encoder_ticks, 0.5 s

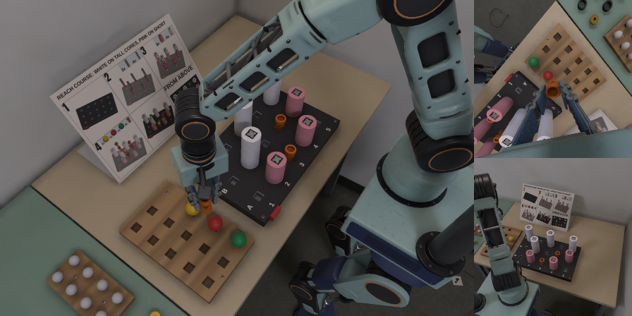R joints -36 25 5 110 -2 45 71, 378 293 186, 0 1 -100, 49 87 1, 30. Torso joints 400. Camera 84 574 929, 33 -46 -82, -80 -59 0
1641,2327,2104,3304,2021,2555,2858,30,400

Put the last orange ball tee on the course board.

1774,2259,2076,3295,2041,2636,2687,0,400
